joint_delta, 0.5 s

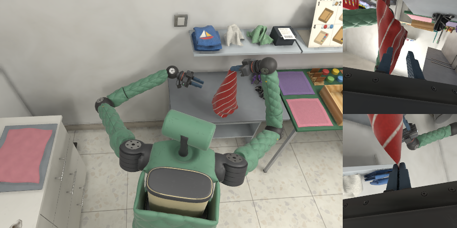R joints 60 36 -6 124 -89 102 -172, 633 -222 1152, 41 71 -57, -87 50 1, 2. L joints 65 38 -62 108 133 -48 -57, 702 -63 927, -21 -96 -17, 98 -22 1, 30. Torso joints 455. Base. Camera -488 7 2120, 61 6 -79, 14 -99 3

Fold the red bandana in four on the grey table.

R501492503501494511500498 L499500500499500499499500 B500500500
